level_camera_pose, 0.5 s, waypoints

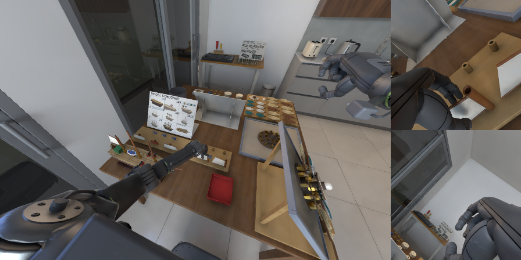R 299 136 306, 1 71 71, 1 -71 71, 11, tips 14 22 91, 15 56 91, 6 36 62, -8 33 56, -18 33 50. L 55 708 500, 3 100 -2, -36 0 -93, 29, tips 13 -18 105, 20 -61 106, 6 -60 106, -8 -34 55, -18 -33 50. Base. Camera 1516, 0 69 72, 100 0 0
R575534326501571571501429571011t500500500i500500500m500500500r500500500l500500500 L514677375503600498464500407029t500500500i500500500m500500500r500500500l500500500 B500500500

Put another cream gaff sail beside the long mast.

R575534326501571571501429571012t500499500r500501499 L514677375503600498464500407007t500489500i500514500m500512500l501501500
